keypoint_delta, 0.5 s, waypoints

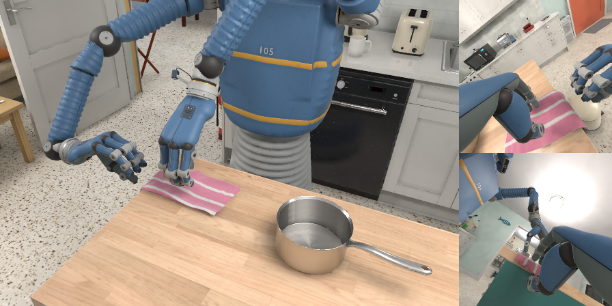R -301 752 995, 79 47 -39, 42 -88 -21, 50, tips 27 37 198, 37 113 199, 7 113 200, -22 114 194. L -134 682 908, 2 100 0, 44 -1 90, 50, tips 26 -37 198, 37 -113 200, 7 -113 200, -22 -114 194. Camera 737, 0 57 82, 100 -1 0

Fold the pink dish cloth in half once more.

R500499500499505502503497500t500500500i500500500m500500500r500500500 L498517501493501495496499504t500500500r499500500
